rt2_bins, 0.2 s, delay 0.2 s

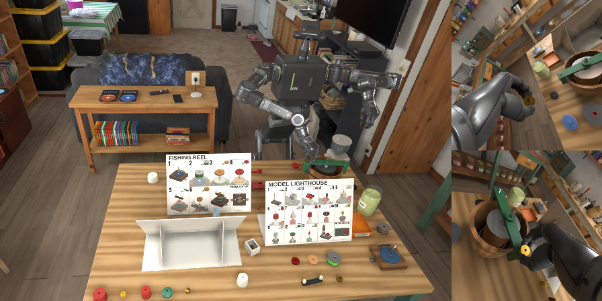R 505 -66 209, 1 1 -100, 82 58 1, 19, tips 16 32 123, 25 65 125, 6 67 124, -9 41 58, -21 40 52. L 422 247 354, 2 0 -100, -100 -5 -2, 19, tips 15 -28 124, 23 -63 125, 6 -62 125, -10 -43 56, -22 -42 51. Base. Camera 1709 -743 1161, -80 15 -58, 14 99 6

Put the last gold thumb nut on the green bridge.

0 128 128 128 127 127 45 243 128 128 128 128 128 128 128 128 128 128 128 128 128 128 128 128 128 128 128 128 128 244 128 128 128 128 128 128 128 128 128 128 128 128 128 128 128 128 128 128
